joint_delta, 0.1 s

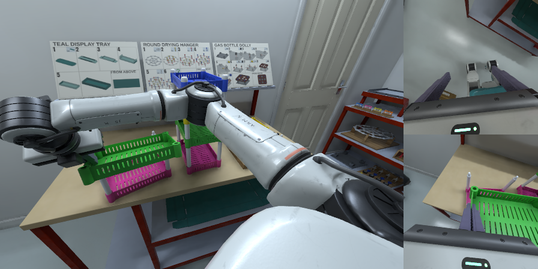R joints 101 21 -92 89 -118 93 90, 617 -129 229, 57 -26 -78, -40 -92 1, 3. L joints 101 36 -71 130 -66 103 -81, 281 117 232, 0 0 -100, 0 -100 0, 128. Torso joints 354. Base. Head -51 30. Camera 127 -70 528, 55 -67 -50, -77 -63 0

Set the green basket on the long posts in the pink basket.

R502496486436448434430498 L499501500500500500499500 B500500500
